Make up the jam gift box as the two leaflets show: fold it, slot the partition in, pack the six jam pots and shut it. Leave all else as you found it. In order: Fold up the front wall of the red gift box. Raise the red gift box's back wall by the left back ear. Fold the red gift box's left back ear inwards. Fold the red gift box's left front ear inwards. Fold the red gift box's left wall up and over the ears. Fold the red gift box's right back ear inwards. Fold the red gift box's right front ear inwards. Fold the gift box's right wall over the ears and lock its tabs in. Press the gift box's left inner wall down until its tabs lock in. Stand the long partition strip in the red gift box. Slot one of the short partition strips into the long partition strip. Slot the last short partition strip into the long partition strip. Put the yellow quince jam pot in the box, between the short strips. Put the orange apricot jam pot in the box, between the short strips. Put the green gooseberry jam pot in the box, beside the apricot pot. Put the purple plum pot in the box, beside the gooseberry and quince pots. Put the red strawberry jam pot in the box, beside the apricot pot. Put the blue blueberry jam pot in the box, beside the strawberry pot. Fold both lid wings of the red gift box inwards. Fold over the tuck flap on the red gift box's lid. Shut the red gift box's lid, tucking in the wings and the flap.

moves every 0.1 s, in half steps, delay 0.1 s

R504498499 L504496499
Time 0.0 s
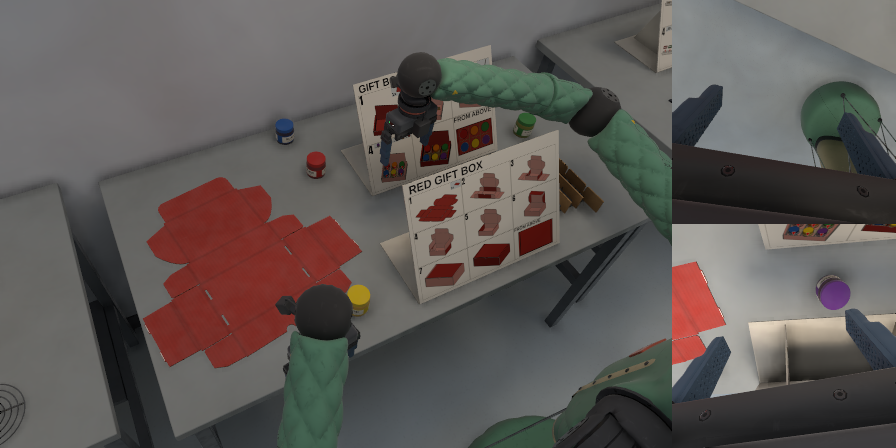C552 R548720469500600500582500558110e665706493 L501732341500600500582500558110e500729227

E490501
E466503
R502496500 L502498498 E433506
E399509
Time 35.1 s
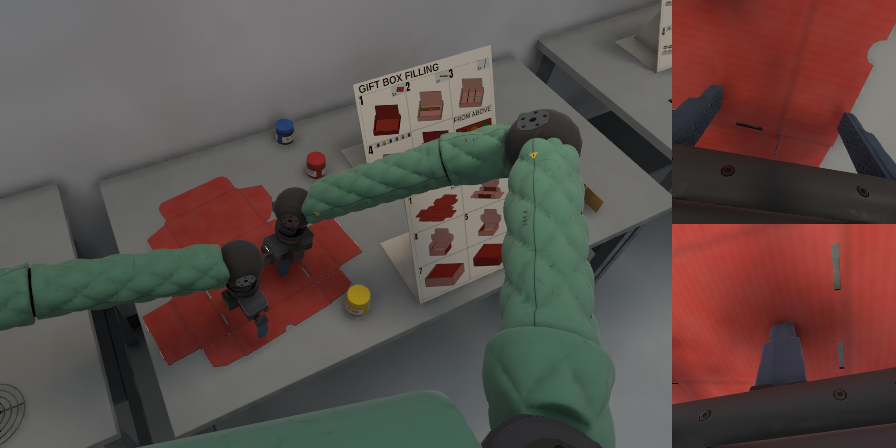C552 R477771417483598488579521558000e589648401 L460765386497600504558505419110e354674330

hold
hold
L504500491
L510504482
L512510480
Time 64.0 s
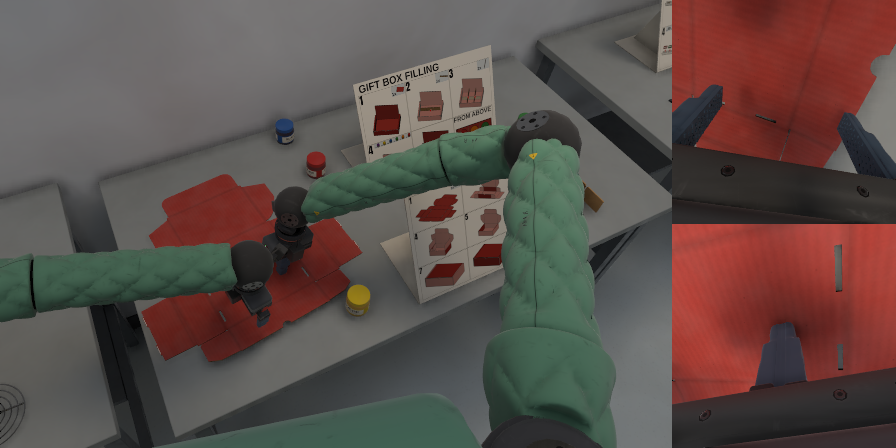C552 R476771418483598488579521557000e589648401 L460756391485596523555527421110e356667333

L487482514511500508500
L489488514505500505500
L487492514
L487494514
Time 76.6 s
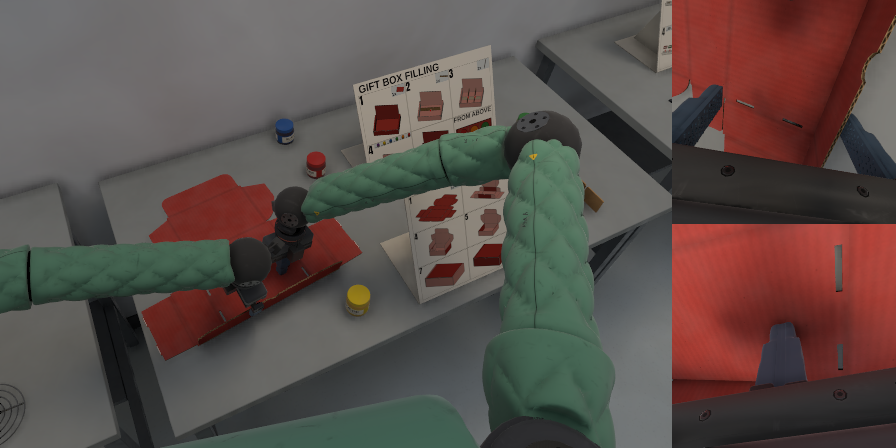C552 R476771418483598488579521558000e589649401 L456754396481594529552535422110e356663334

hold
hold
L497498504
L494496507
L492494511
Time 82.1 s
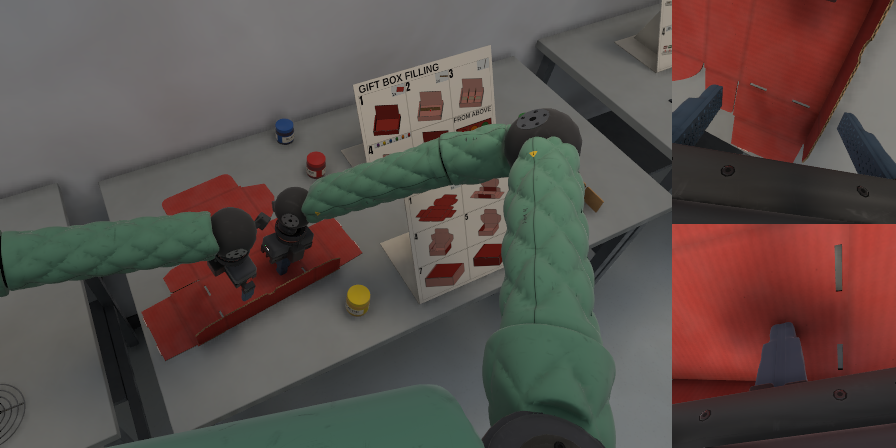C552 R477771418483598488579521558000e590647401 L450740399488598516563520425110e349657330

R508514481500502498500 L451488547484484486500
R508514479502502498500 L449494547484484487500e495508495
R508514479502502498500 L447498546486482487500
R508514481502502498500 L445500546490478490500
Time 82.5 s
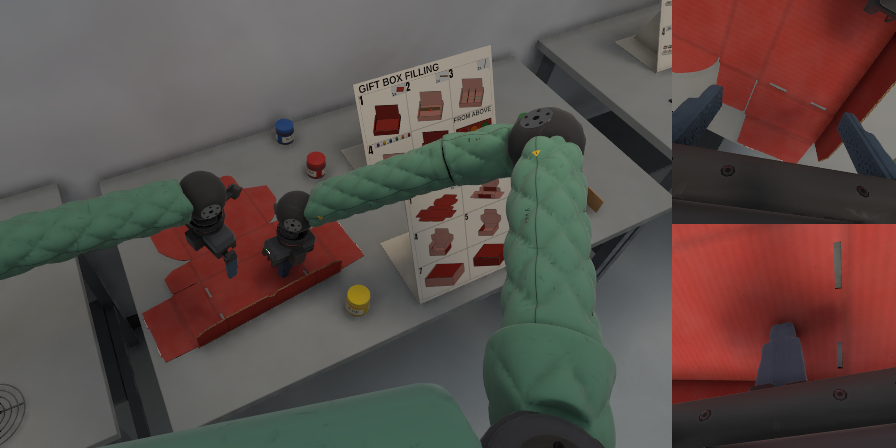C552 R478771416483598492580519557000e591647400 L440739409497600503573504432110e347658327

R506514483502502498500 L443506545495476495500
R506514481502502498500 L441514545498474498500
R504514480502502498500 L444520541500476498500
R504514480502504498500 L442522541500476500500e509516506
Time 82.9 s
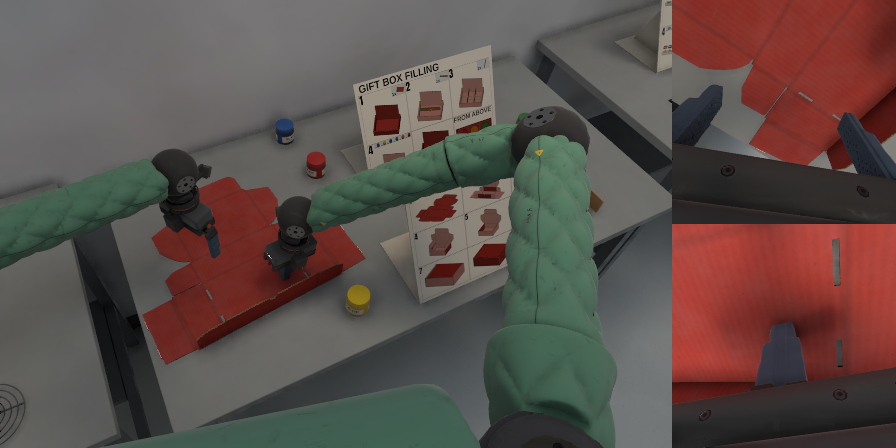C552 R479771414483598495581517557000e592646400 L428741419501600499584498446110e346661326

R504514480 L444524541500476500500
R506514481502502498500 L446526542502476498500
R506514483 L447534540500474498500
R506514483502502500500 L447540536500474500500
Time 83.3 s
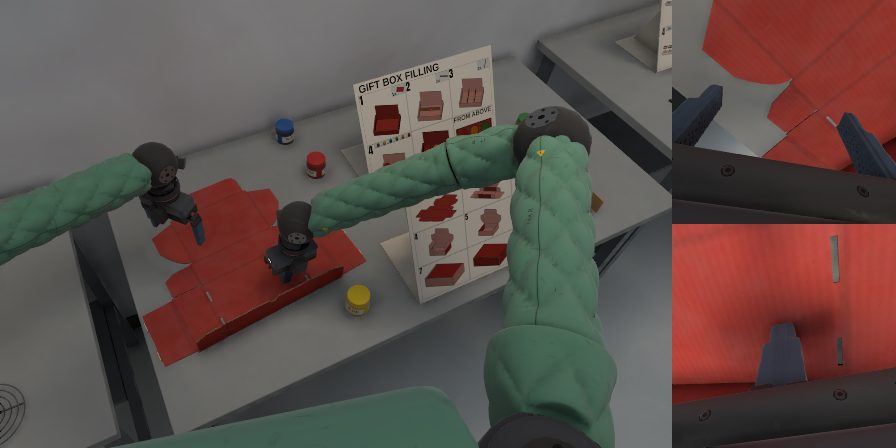C552 R479771412483599498582515556000e593646400 L416747429502600499593497463110e347664326

R505516487502504500500 L456546536500474500500e527530518
R504516489502504498500e483512505 L462548537500474498500
R504520489 L473548531500484500500
R502524488 L481548524502494500500
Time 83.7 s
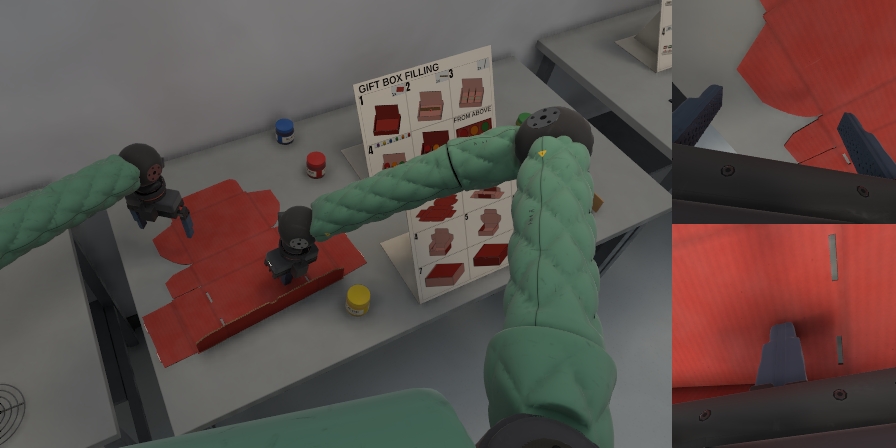C552 R480771411483599501583514554000e593645400 L407757437504600498598496481110e351669328

R504526491 L488544516
R504528491498500500500 L489534512
L494526507
R504530491 L497518504
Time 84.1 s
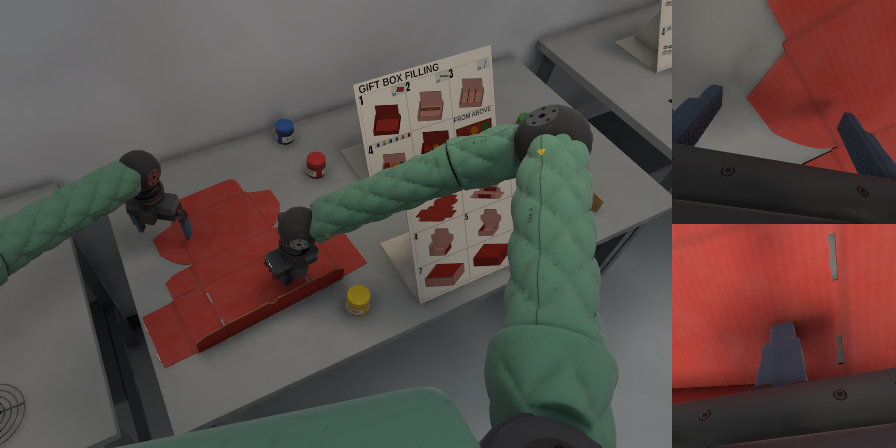C552 R480771411483599501583514554000e593645400 L404767441504600499598496482110e354674330

hold
L500502498
hold
hold
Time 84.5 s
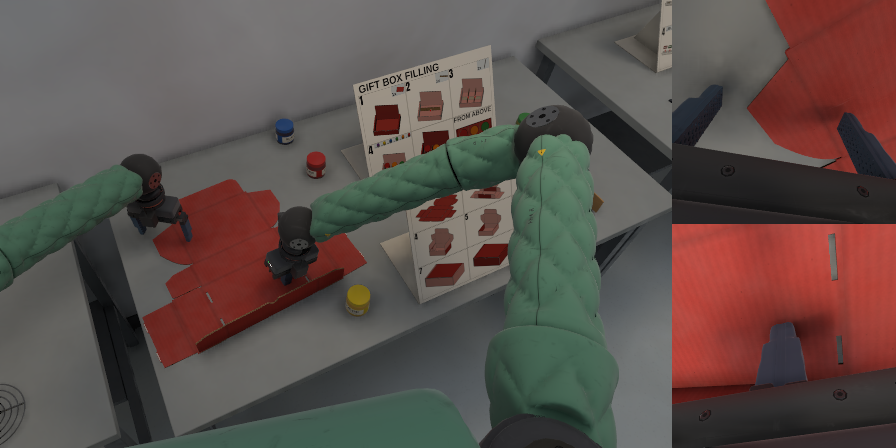C552 R480771411483599501583514554000e593645400 L404769441504600499598496481110e355675330

hold
hold
R504532491
R504534491
hold
R504536491
hold
hold
R504534491
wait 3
R504536491
hold
hold
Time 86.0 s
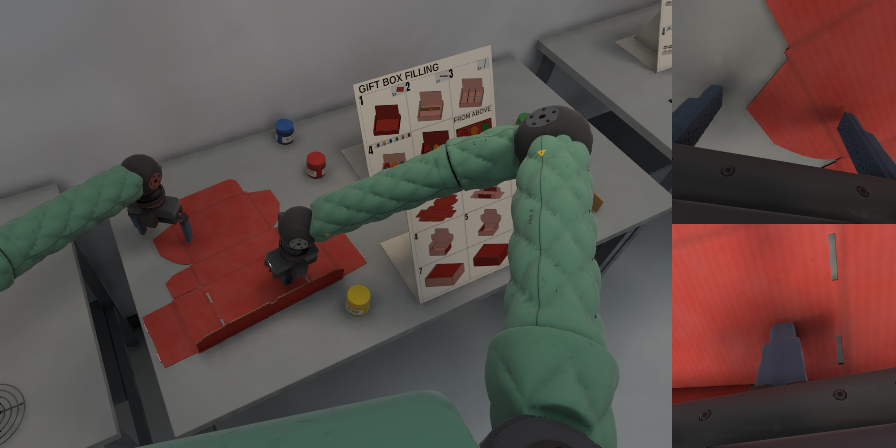C552 R480771411483599501583514554000e592645400 L404769441503600499598496481110e355675330

R504536491502500500500
R504534491505502503500
R504534491507504504500
R504536491507504506500
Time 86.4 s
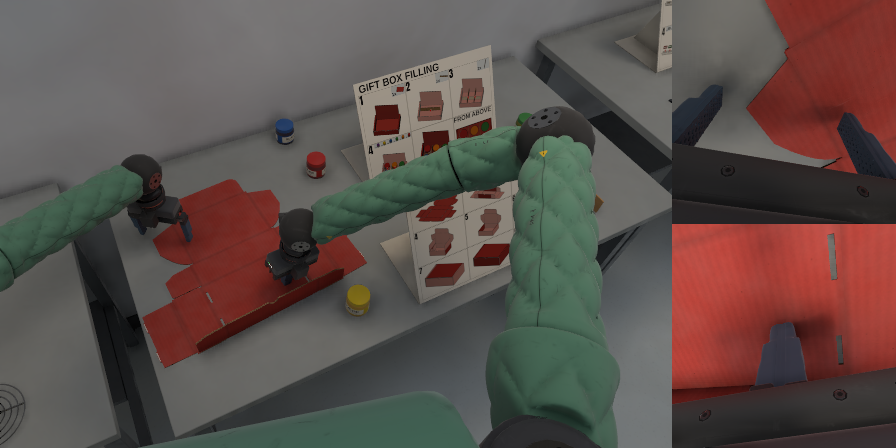C552 R480771411481598505583513554000e594646400 L404769441503600499598496481110e355675330

R504536491507504506500
R504536491505504505500
R504536491504504503500
hold
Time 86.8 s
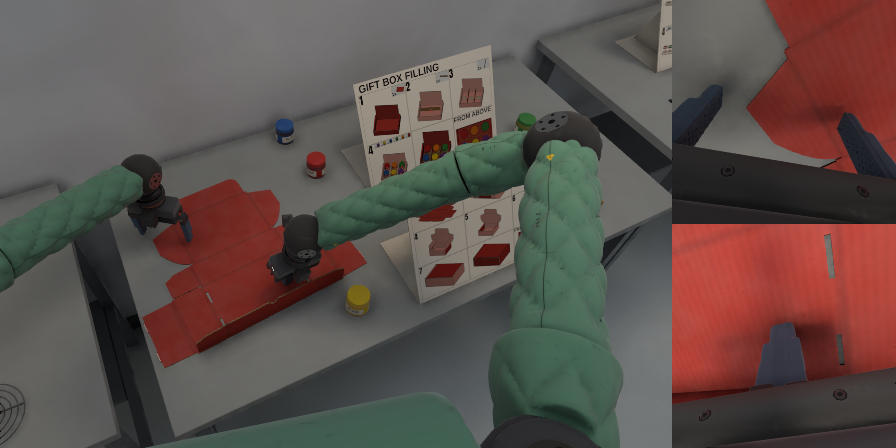C552 R480771411477597510584514553000e597647399 L404769441503600499598496481110e355675330

R502536490
hold
hold
L502498490
L503498484500502500500
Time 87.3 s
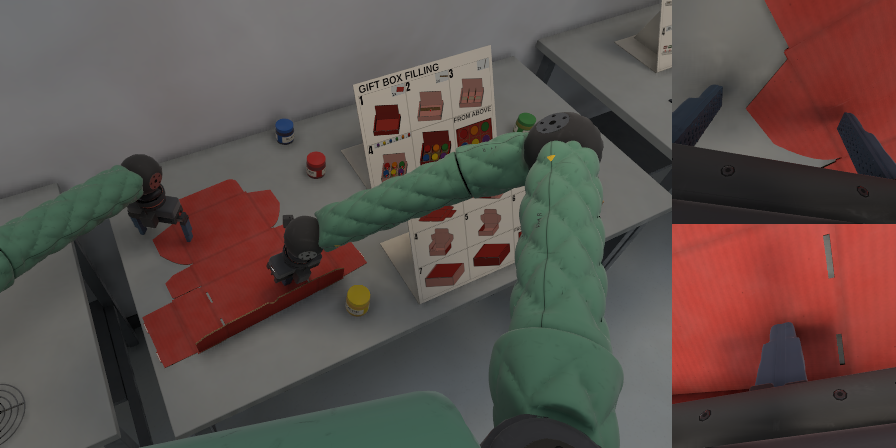C552 R480771411477597511584514553000e597647399 L404769441503600499598496481110e355675330

L506500483
L508502483500502500500
L509506486500502500500
L508506491
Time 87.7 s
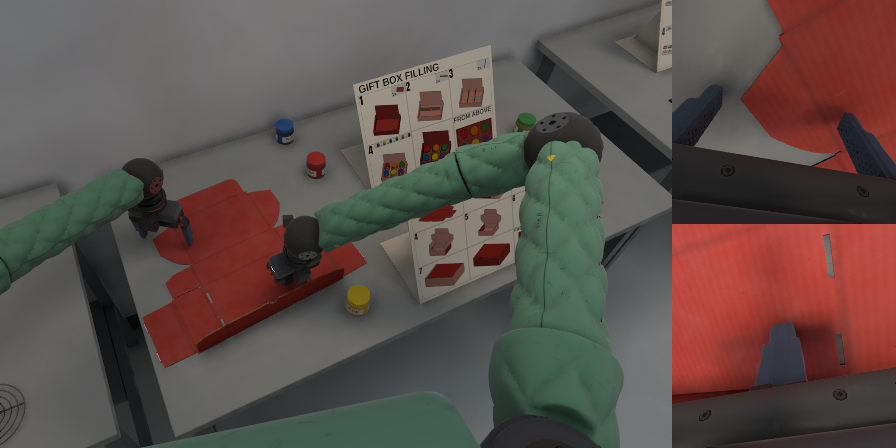C552 R480771411477597511584514553000e597647399 L406769438503600499598497480110e353676328

L505504495
hold
hold
hold
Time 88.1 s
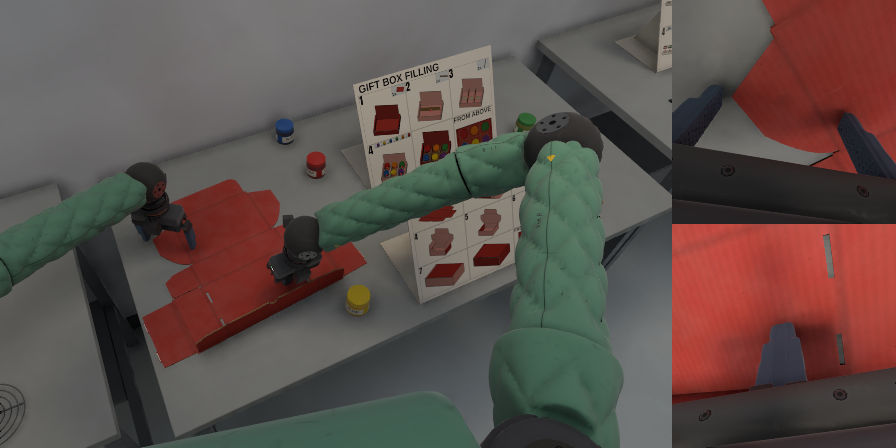C552 R480771411477597511584514553000e597647399 L407770437503600499598497480110e353676328

hold
L498500500
hold
L500500498
L500500498
L498502498
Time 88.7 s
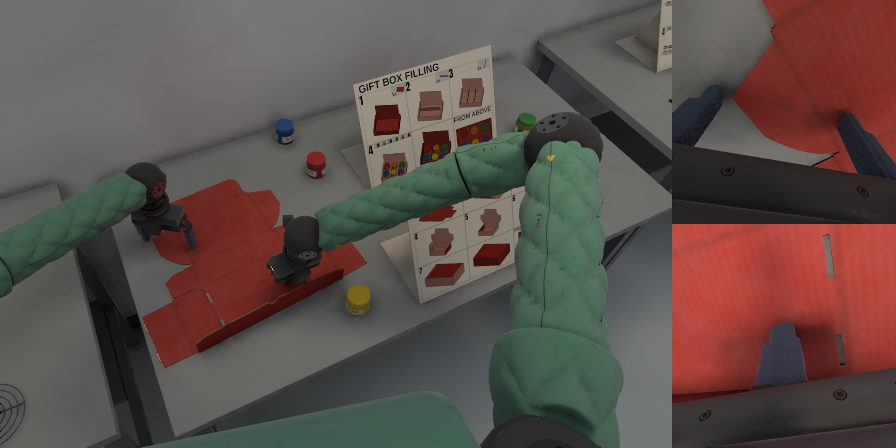C552 R480771411477597511584514553000e597647399 L407771437503600499598497480110e354676328

hold
hold
L500500498
L500502500
hold
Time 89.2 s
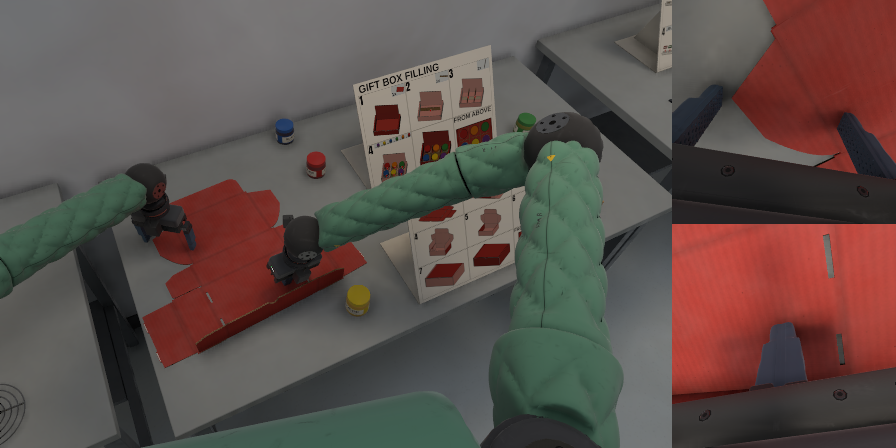C552 R480771411477597511584514553000e597647399 L407771437503600499598497480110e354677328

L498498498
hold
hold
hold
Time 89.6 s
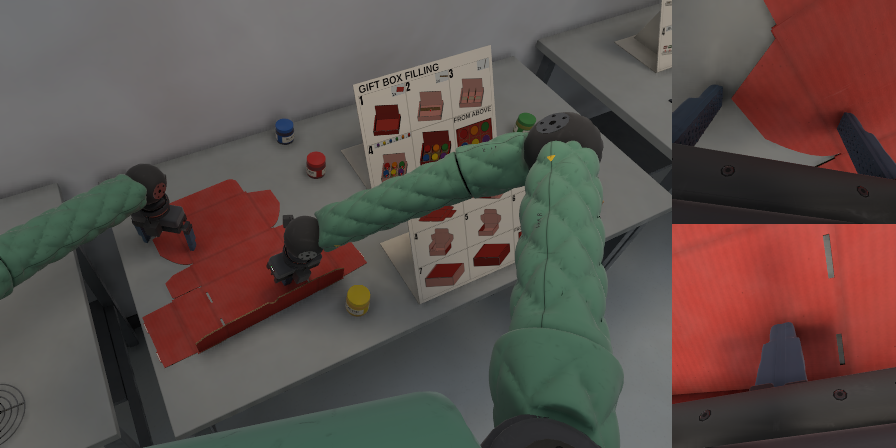C552 R480771411477597511584514553000e597647399 L406771437503600499598497480110e354677328

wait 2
L500498500
hold
L502498498
hold
L503498496
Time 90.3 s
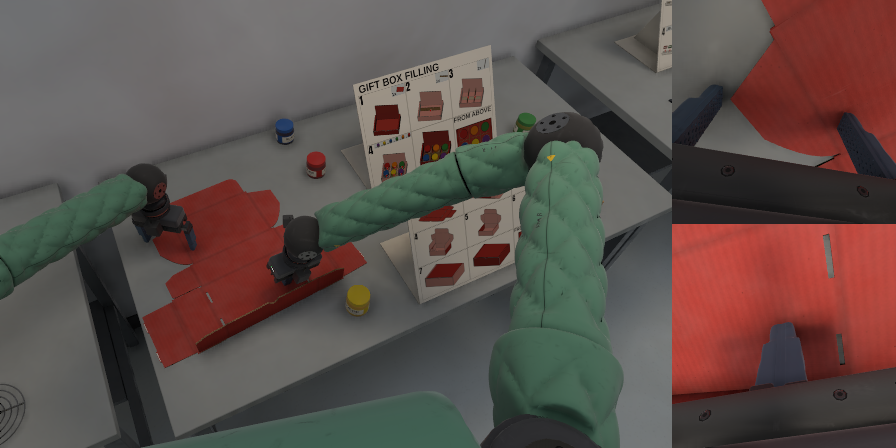C552 R480771411477597511584514553000e597647399 L407771437503600499598497480110e354677328

hold
L500498498
L500498498
L502498498
L502498498
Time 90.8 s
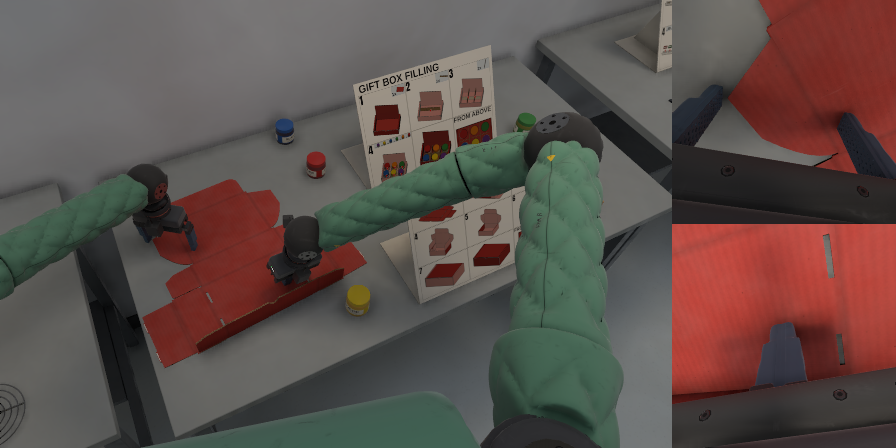C552 R480771411477597511584514553000e597647399 L407771437503600499598497480110e354677328

hold
L501498496
L503498496
L502498498
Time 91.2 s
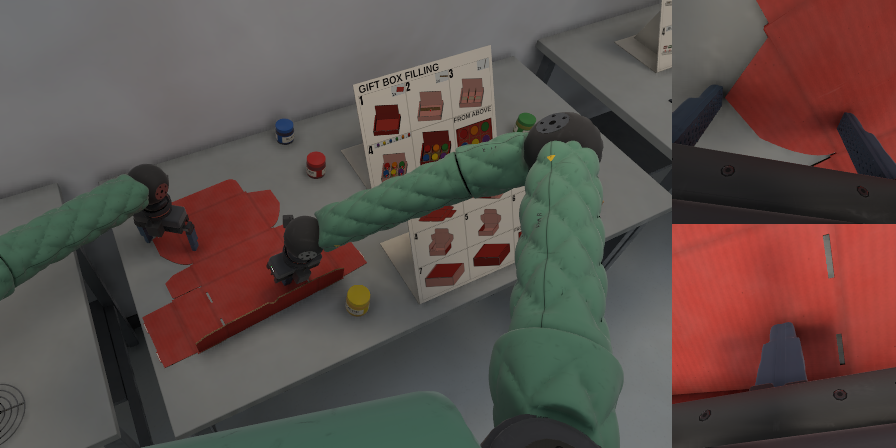C552 R480771411477597511584514553000e597647399 L408771437503600499598497480110e354677328

hold
L500498498
hold
L500498498
L503498496
hold
L498498498
hold
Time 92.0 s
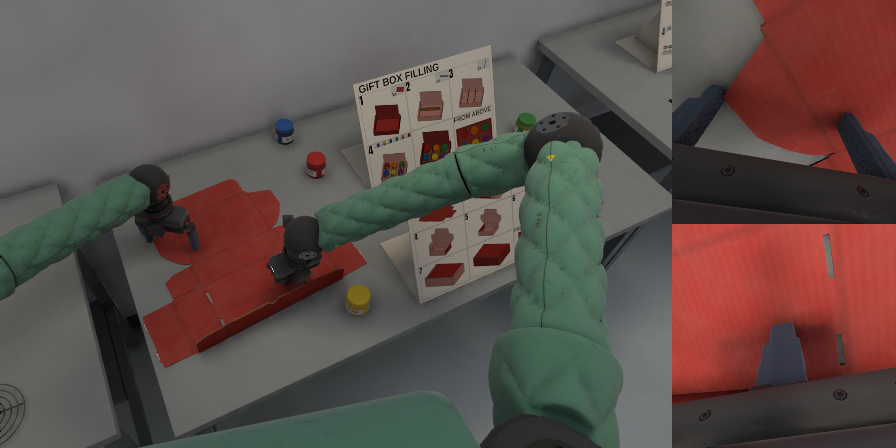C552 R480771411477597511584514553000e597647399 L408771436503600499598497480110e354677328

hold
hold
hold
hold
L502498498
hold
hold
L503498496
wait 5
L504498499
hold
L504496499502500498500
L505494497
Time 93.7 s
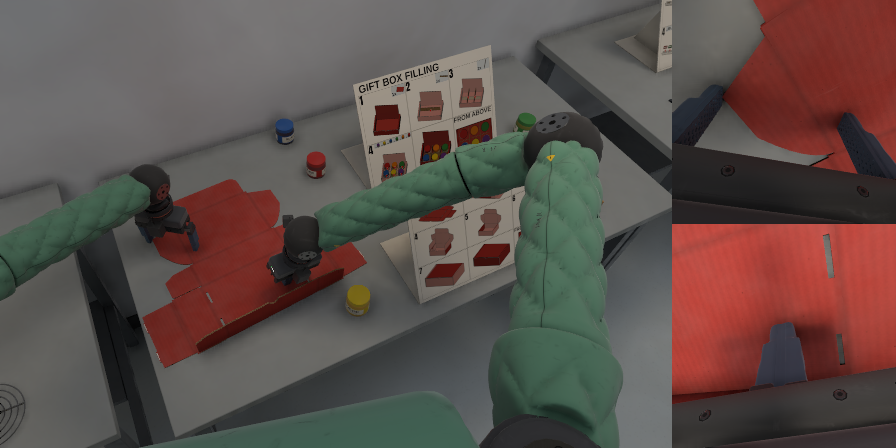C552 R480771411477597511584514553000e597647399 L408771436503600499598497480110e354677328

L505492497502502498500
L505490497502502498500
L505488497505500497500
L505486497505500497500
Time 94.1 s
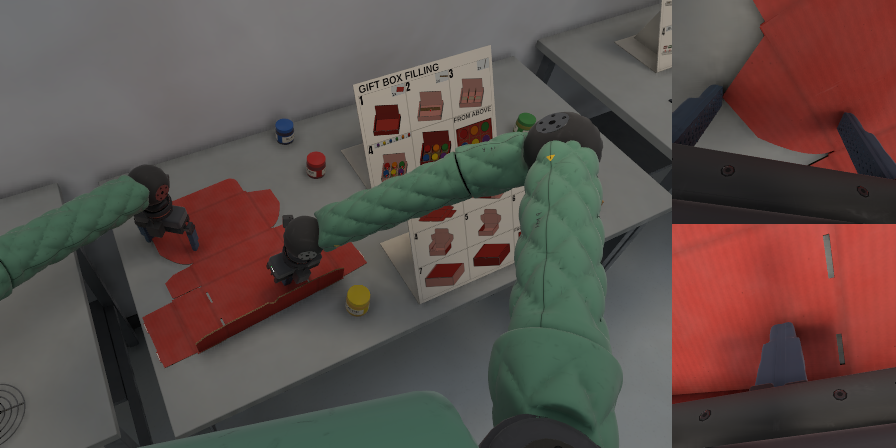C552 R480771411478597511584514553000e597647399 L408770436503600501598497479110e352676327

L505484497505500497500
L505484497505500495500
L505490497
L505496497
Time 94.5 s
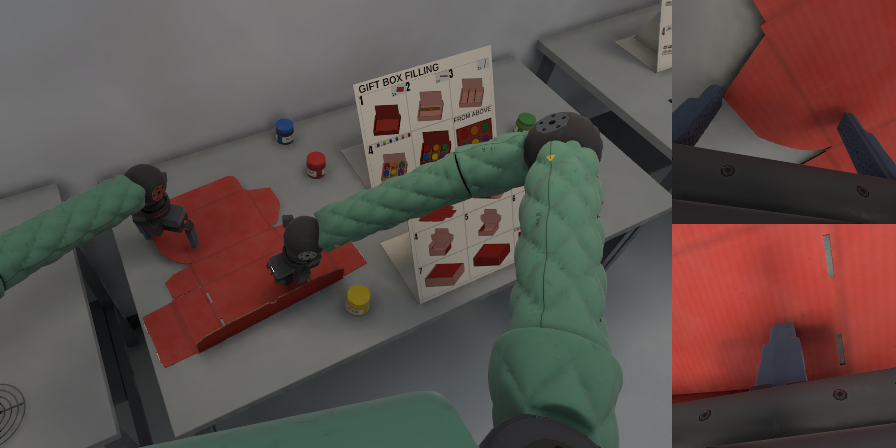C552 R480771411477597511584514553000e597647399 L409767436505600505598496479110e350676325

hold
hold
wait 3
L505492497504502499500
L505486495507502497500
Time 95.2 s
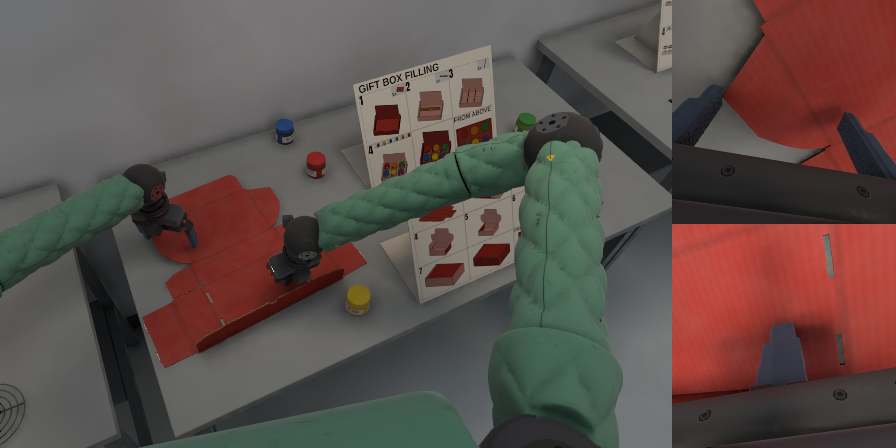C552 R480771411477597511584514553000e597647399 L409767436505600506598496479110e349676325

L505480495507500495500
L505480495507500495500
L506478493509502496500
L506480493509502496500
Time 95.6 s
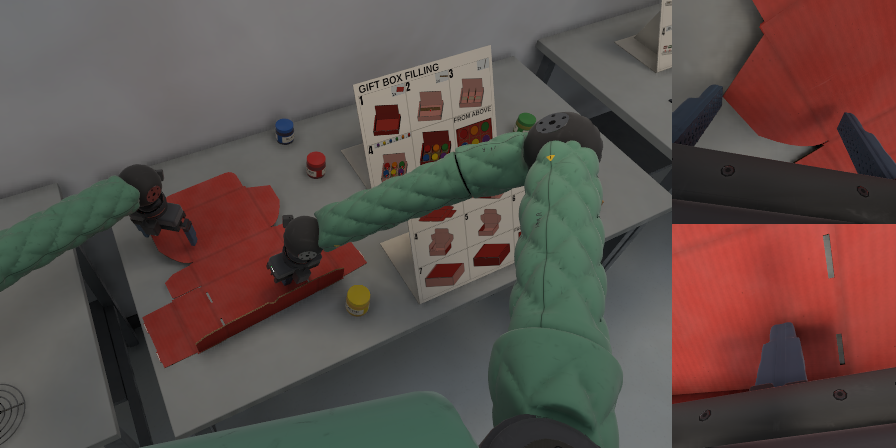C552 R480771411477597511584514553000e597647399 L409763436507599512597496478110e346675322

L506482493507502495500
L505486495505502497500
L503490496504500499500
L500496498502500498500
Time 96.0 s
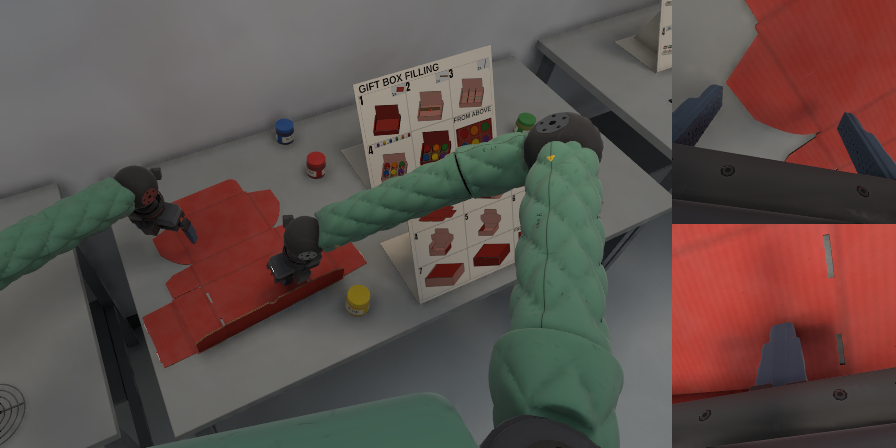C552 R480771411477597511584514553000e597647399 L410760435509598517597495476110e343674319

hold
L498498500
hold
hold
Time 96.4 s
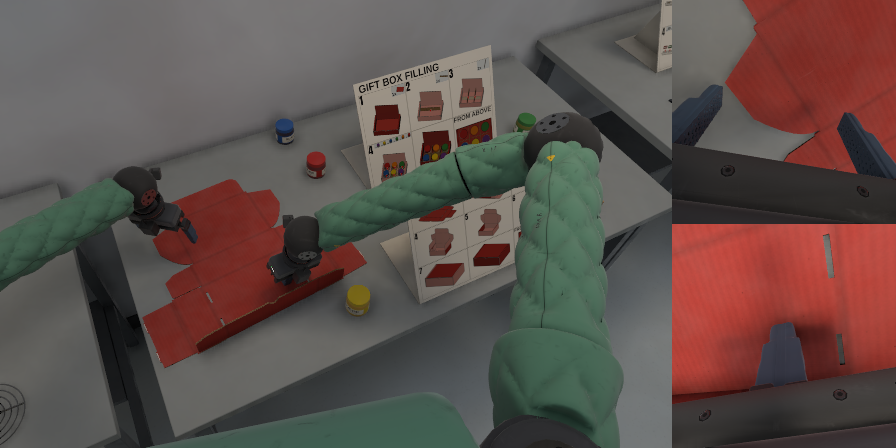C552 R480771411477597511584514553000e597647399 L410760435510598517597494476110e343674319

hold
L499498496498496500500
L497500495498492502500e508498510
L495500493498490502500
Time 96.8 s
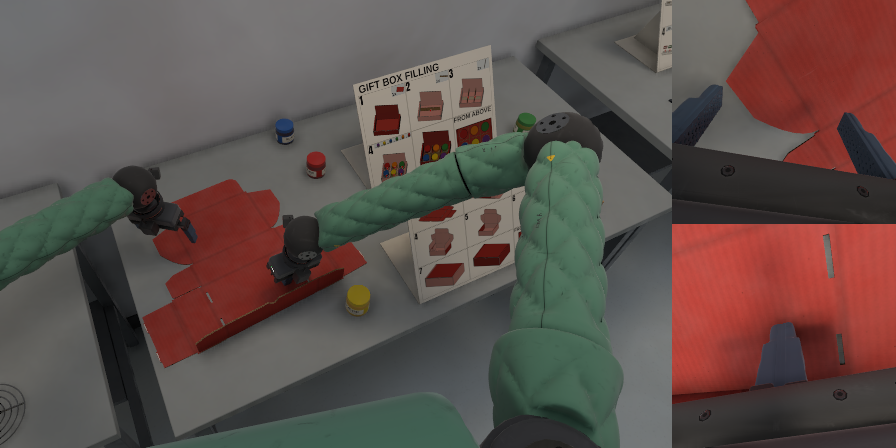C552 R480771411477597511584514553000e597647399 L410760435509598516598495479110e343674319

L496498489496486501500
L497498483494480501500
L498500479492478500500
L501502474491474502500
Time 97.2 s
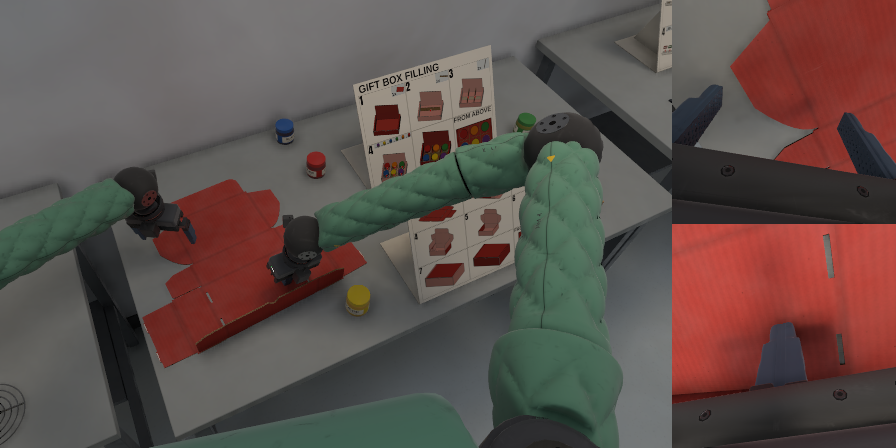C552 R480771411477597511584514553000e597647399 L409760432506599513600495493110e343673319

L506504471491470502500
L511506466489468502500
L514506464489470502500e511506508
L518506463489470504500
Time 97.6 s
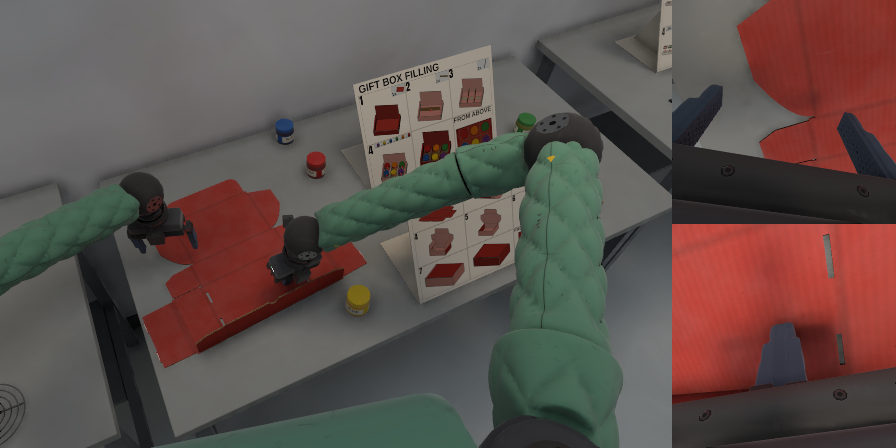C552 R480771411477597511584514553000e597647399 L411761425502600507599497516110e343674319

L520506463489468502500
L525510458492468500500
L525510458494470501500
L529512459496474499500
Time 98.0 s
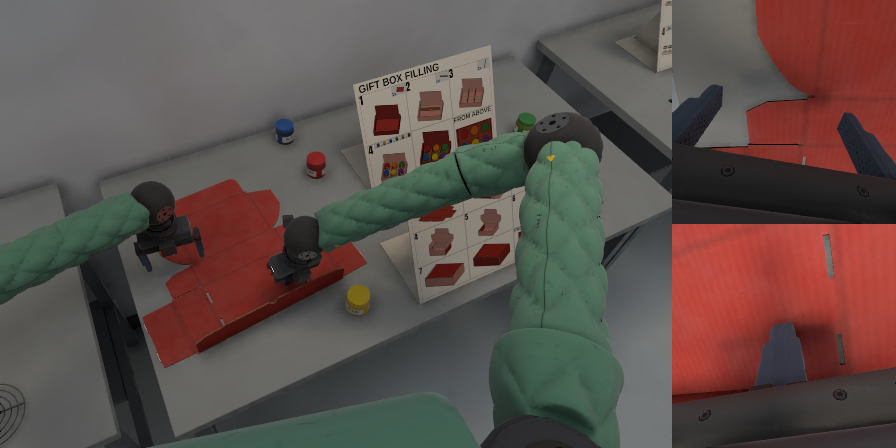C552 R480771411477597511584514553000e597647399 L416764416500600501592499539110e343676318

L533516462499478496500e503518495
L527520469501482496500
L519520479503484496500
L508520489500490498500
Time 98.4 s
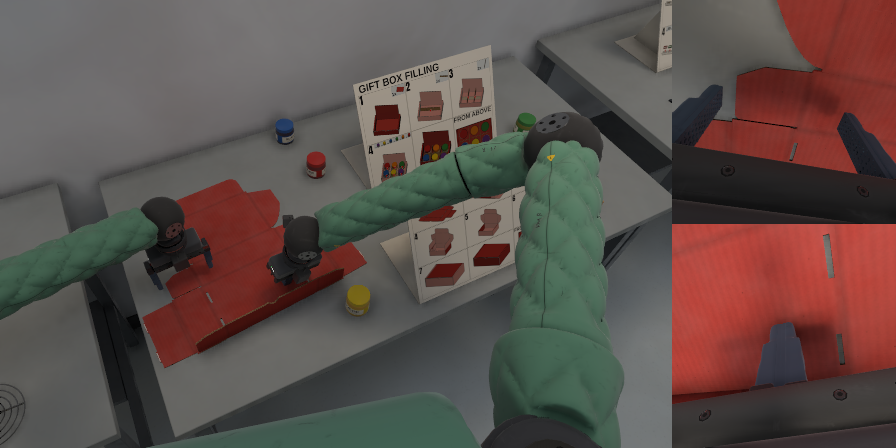C552 R480771411477597511584514553000e596647399 L422768410502600502586497552110e342680316

L503516496
L500510498
hold
hold
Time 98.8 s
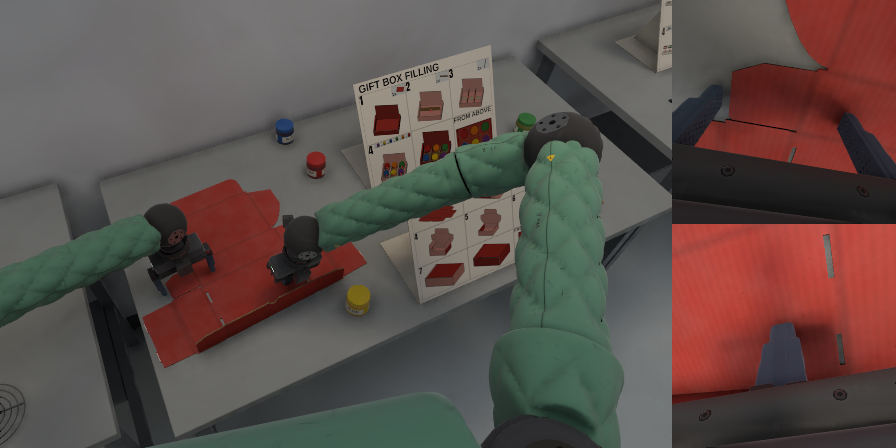C552 R480771411477597511584514553000e596647399 L422770410503600501585497553110e343681316

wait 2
L500500498
L500502498
hold
L498500498
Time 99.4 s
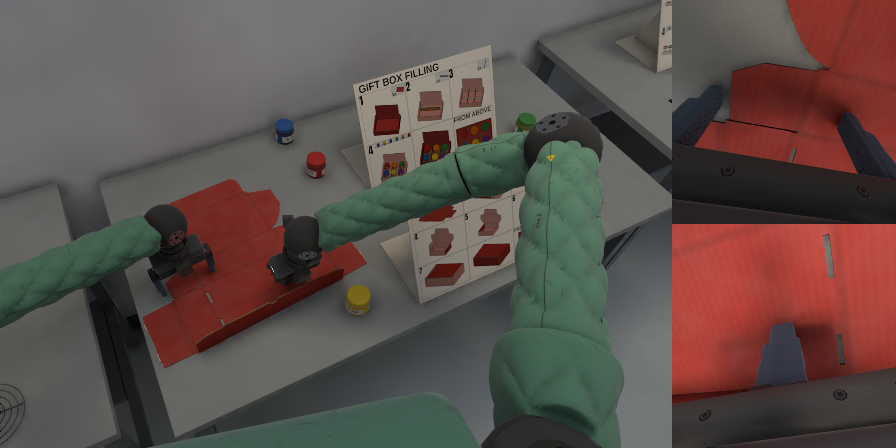C552 R480771411477597511584514553000e596647399 L423771410503600501585497553110e343681316

L498500498
L500502498
L500502500
L500502500
hold
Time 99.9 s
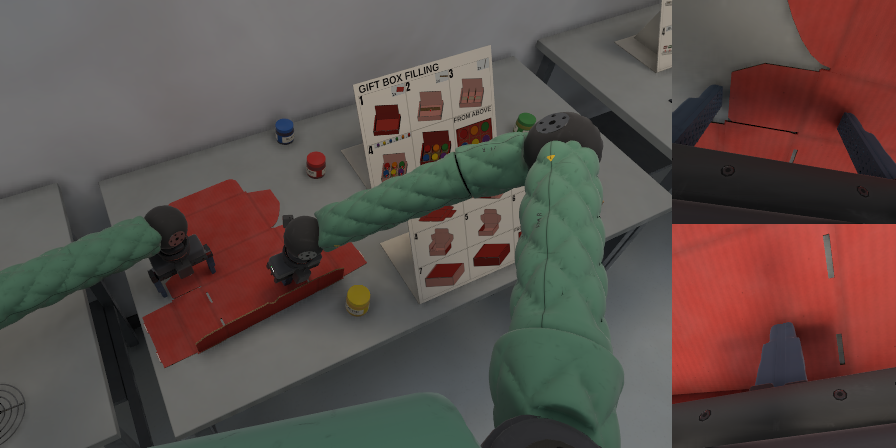C552 R480771411477597511584514553000e596647399 L422771410503600501585497553110e343682316

L500502498
L498504498
L500498498
hold
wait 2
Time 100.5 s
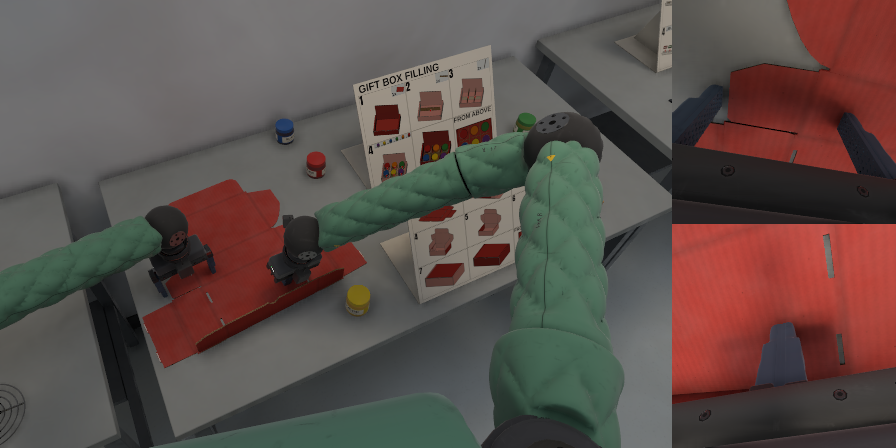C552 R480771411477597511584514553000e596647399 L423772410503600501585497553110e343682316

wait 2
L498498498
hold
L500498500
L502498500
L504498501
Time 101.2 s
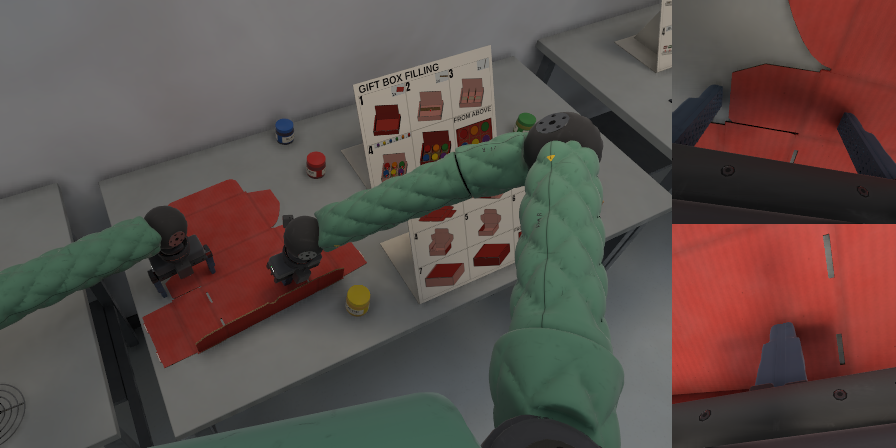C552 R480771411477597511584514553000e596647399 L423771410503600501585497553110e343682316

hold
L502498500
hold
L502496500
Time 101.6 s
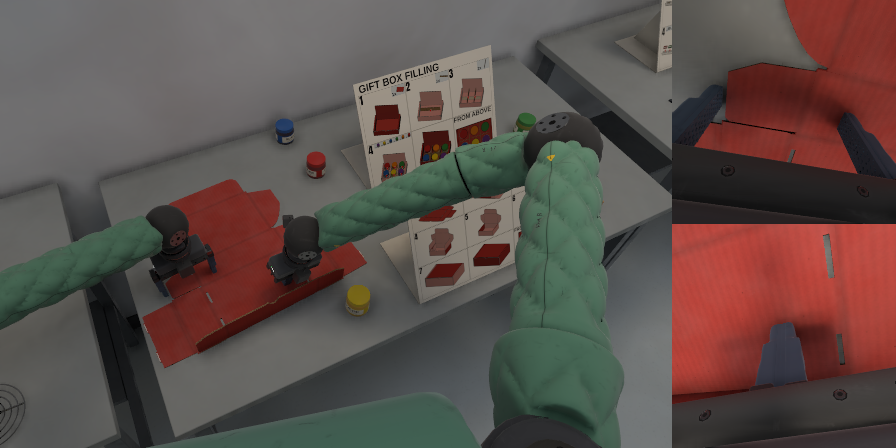C552 R480771411477597511584514553000e596647399 L423771410503600501585497553110e344682316

hold
L502498500
hold
L502498500
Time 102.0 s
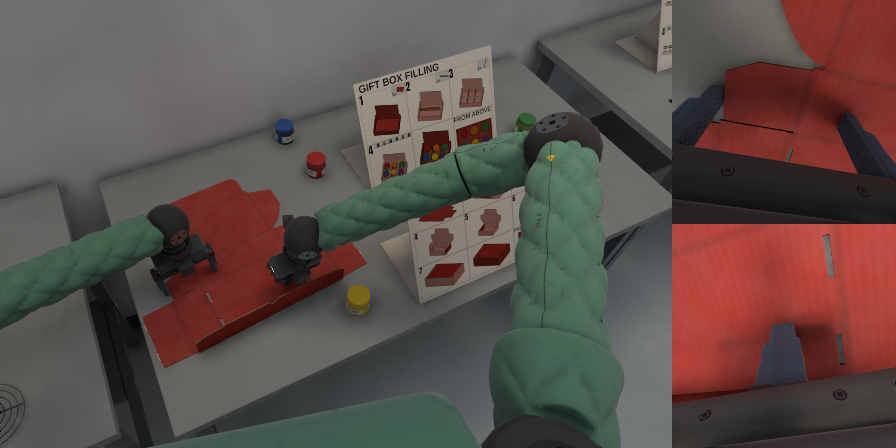C552 R480771411477597511584514553000e596647399 L424771410503600501585497553110e344682316

L502498500
L500498498
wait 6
L500498500
L502498500
hold
L504498501
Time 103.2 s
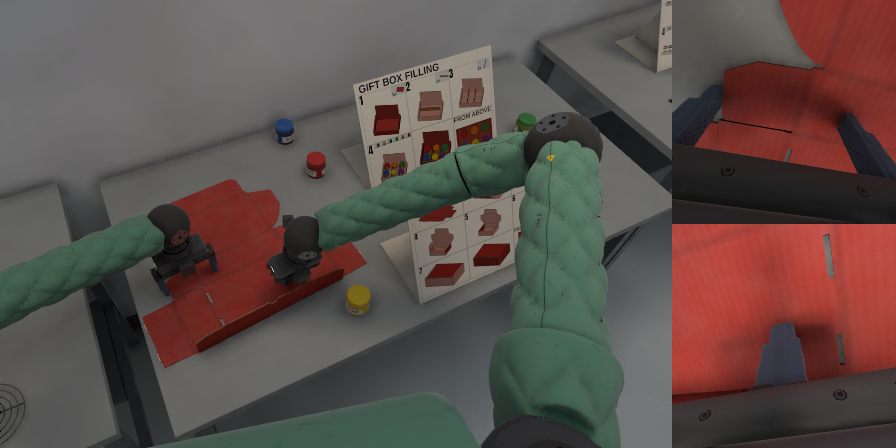C552 R480771411477597511584514553000e596647399 L424771410502600501585498553110e344682317

hold
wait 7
L504496501
hold
L504494501
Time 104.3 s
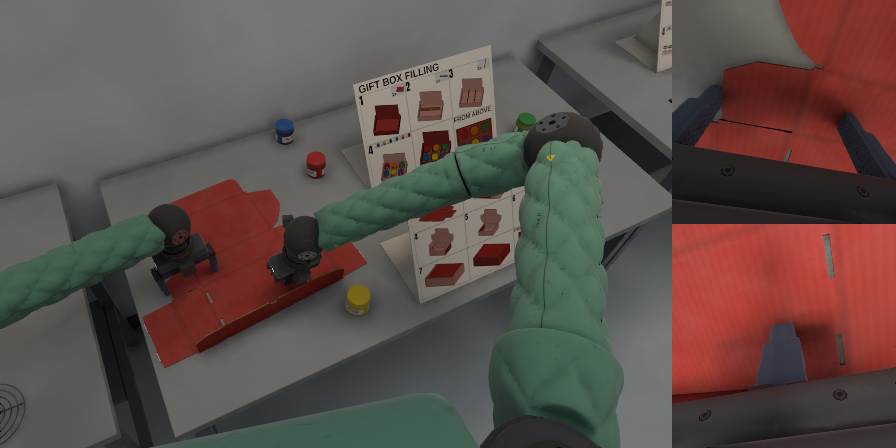C552 R480771411477597511584514553000e596647399 L424771410502600501585498553110e344682317

L504492501
L504492501
L504492501
L504492501
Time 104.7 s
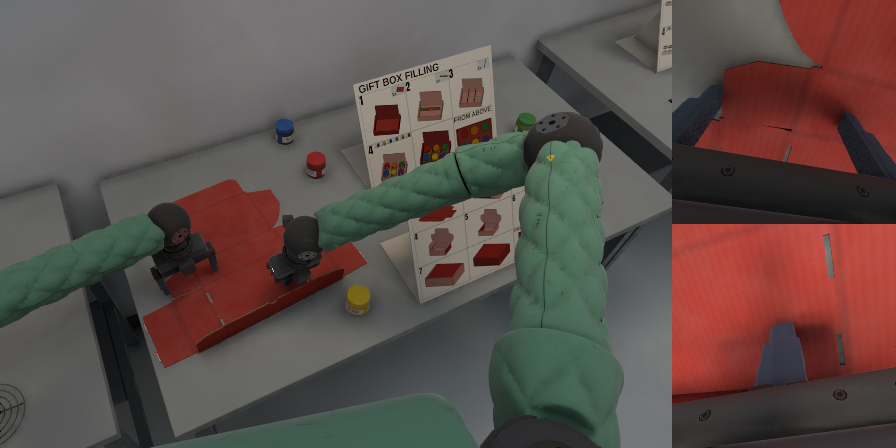C552 R480771411477597511584514553000e596647399 L424770410502600501585498553110e344682317

L504490501
L504490501
L504490501
L504490501
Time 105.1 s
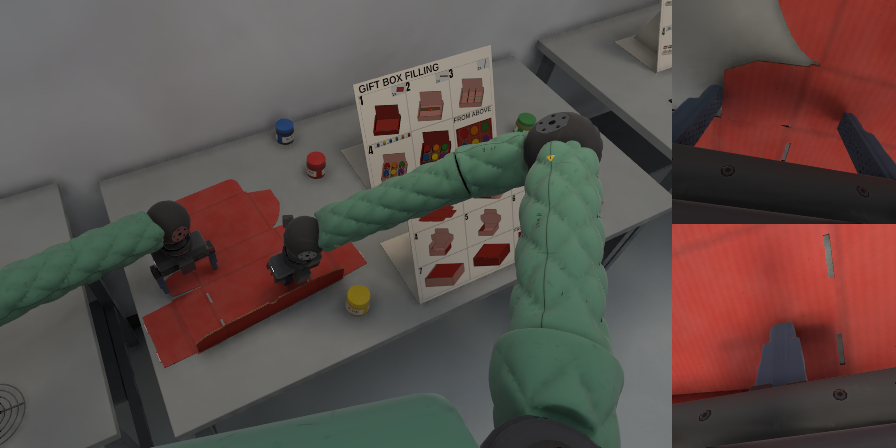C552 R480771411477597511584514553000e596647399 L424768411502600501585498553110e344681317

L504492501
L504492501
hold
hold
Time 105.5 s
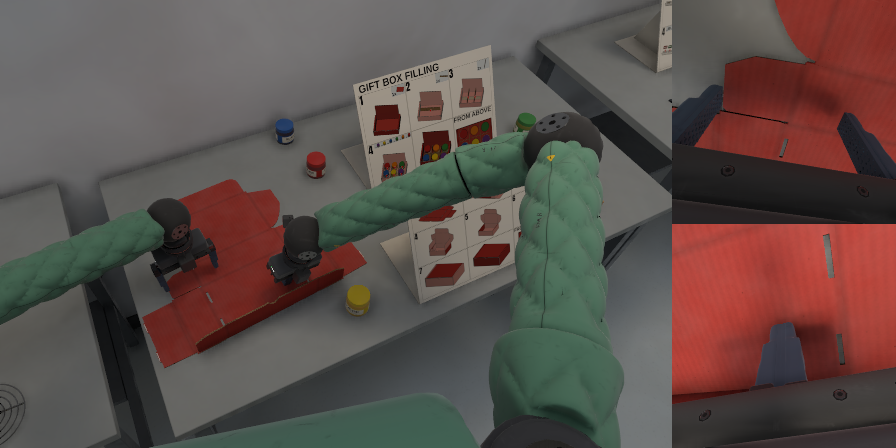C552 R480771411477597511584514552000e596647399 L425767411502600501585497553110e344681317

hold
hold
L500498498
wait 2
L497500493
L495502487502500498500
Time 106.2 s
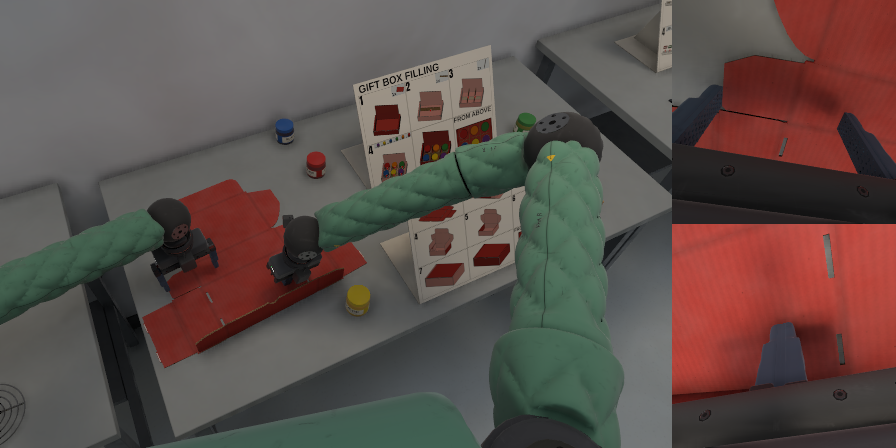C552 R480771411477597511584514552000e596647399 L425767410503600501585497553110e344681317

L493506486
L492508488
L497510493
L498512498
